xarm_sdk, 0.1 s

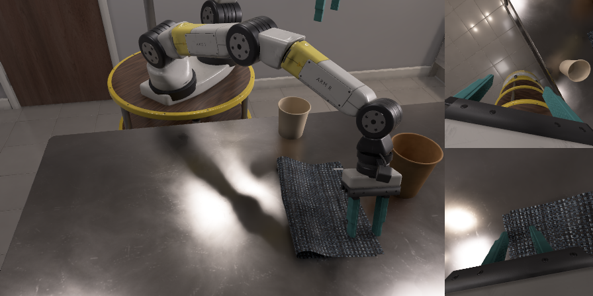R 854 -331 917, 22 -28 -93, -75 -66 2, 47. L 489 161 1195, 0 0 -100, 0 -100 0, 110. Camera 892 -911 1577, -46 61 -65, 80 60 -1
right.set_servo_cartesian([854.3, -330.5, 917.3, 178.8, -21.1, -48.3])
right.set_gripper_position(366)
left.set_servo_cartesian([488.9, 161.4, 1195.3, -179.9, 0.1, 0.0])
left.set_gripper_position(850)

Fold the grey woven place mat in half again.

right.set_servo_cartesian([856.7, -330.2, 911.0, 178.8, -21.1, -48.3])
right.set_gripper_position(288)
left.set_servo_cartesian([489.1, 161.4, 1195.2, -179.9, 0.1, 0.0])
